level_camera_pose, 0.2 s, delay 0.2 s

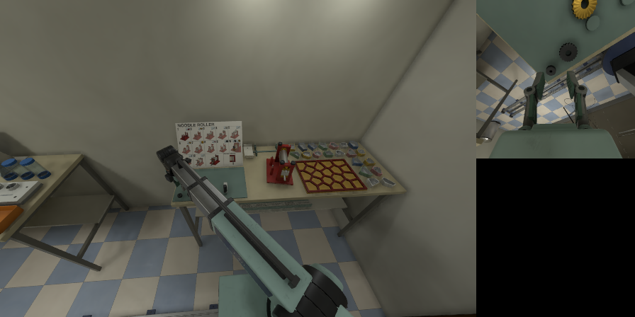R -310 704 518, 0 100 0, 86 0 -52, 40. Base. Camera 791, 0 69 72, 100 0 0
R422676379500600500586500448040 B500500500

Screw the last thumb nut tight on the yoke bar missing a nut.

R418685377500600501591500458040
